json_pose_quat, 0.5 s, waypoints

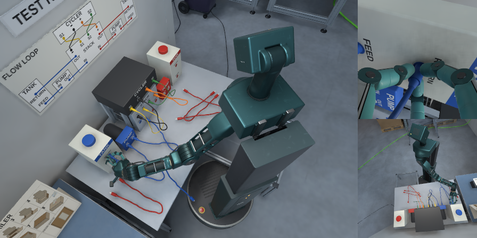R 261 589 971, 87 42 -27, 36 -17 92, 11, tips 0 -13 151, 12 7 151, -12 7 151. Base. Camera -274 332 2055, 49 -13 -86, -36 -93 -6
{"arm": {"position": [0.261, 0.589, 0.971], "rotation": [0.237, 0.522, 0.601, 0.557], "gripper": 0.011, "thumb": [0.000, -0.013, 0.151], "index": [0.012, 0.007, 0.151], "middle": [-0.012, 0.007, 0.151]}, "base": [0.000, 0.000, 0.000]}

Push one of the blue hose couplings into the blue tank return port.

{"arm": {"position": [0.271, 0.597, 0.974], "rotation": [0.236, 0.521, 0.599, 0.560], "gripper": 0.021, "thumb": [0.000, 0.011, 0.135], "index": [-0.020, -0.011, 0.125], "middle": [0.020, -0.012, 0.125]}}
